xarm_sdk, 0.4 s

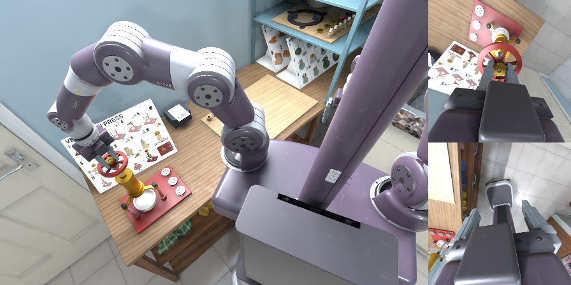R 370 -50 311, 0 0 -100, 0 -100 0, 94. L -92 601 363, 1 0 -100, -98 20 -1, 28. Base. Camera -276 54 948, 50 35 -79, 43 -90 -12
right.set_servo_cartesian([369.8, -49.9, 311.3, 179.9, 0.1, 0.0])
right.set_gripper_position(850)
left.set_servo_cartesian([-92.4, 601.4, 362.9, -179.3, -0.1, -101.8])
left.set_gripper_position(250)
base.move(0.0, 0.0, 0.0)

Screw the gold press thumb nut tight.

right.set_servo_cartesian([369.5, -49.9, 311.4, 179.9, 0.1, 0.0])
left.set_servo_cartesian([-92.7, 601.5, 362.8, -179.1, 0.3, -134.9])
left.set_gripper_position(141)
